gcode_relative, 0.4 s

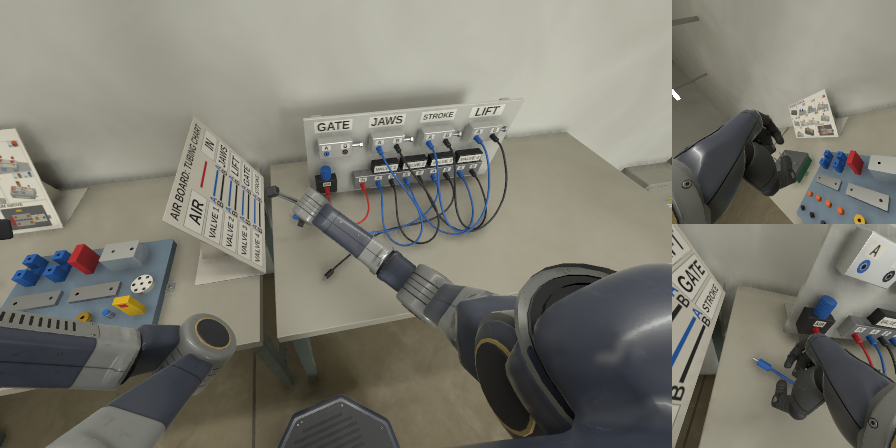R 650 -120 895, 20 24 -95, 82 -58 3, 10, tips 17 29 107, 18 65 107, 7 43 74, -10 40 66, -22 39 60. L 481 420 1208, 47 33 -82, -67 -47 -57, 9, tips 17 -30 106, 18 -65 108, 7 -43 74, -10 -40 66, -21 -39 59. Base. Head -20 50. Camera 107 -26 1514, 60 -22 -77, -34 -94 0

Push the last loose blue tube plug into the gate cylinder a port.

T1 G91 G1 X19.7 Y2.3 Z1.0 A3.5 B-0.7 C-4.8 S9.8
T2 G91 G1 X0.0 Y0.0 Z0.0 A0.0 B0.0 C0.0 S9.0
